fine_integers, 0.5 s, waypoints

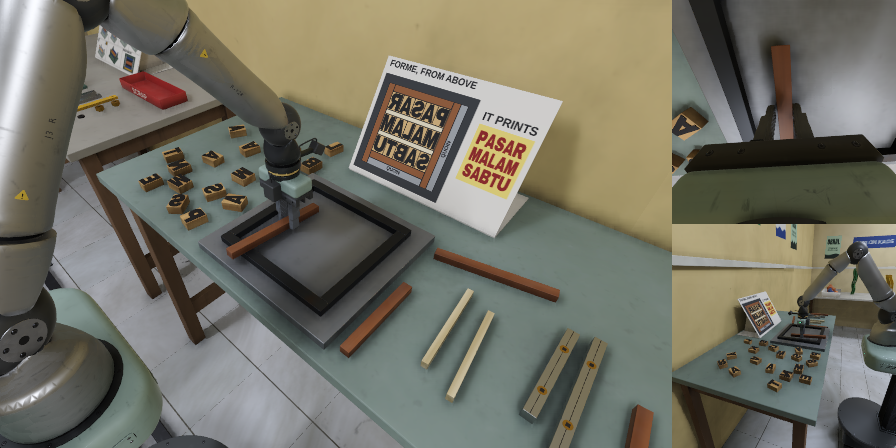R 518 47 40, -2 0 -100, 0 -100 0, 24. Base. Camera 112 -466 587, 55 51 -66, 67 -74 -1
51754,4662,4009,31381,-29,-356,2385,0,0,0

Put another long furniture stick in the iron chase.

51728,5904,4089,31368,-30,-342,2384,1,0,0
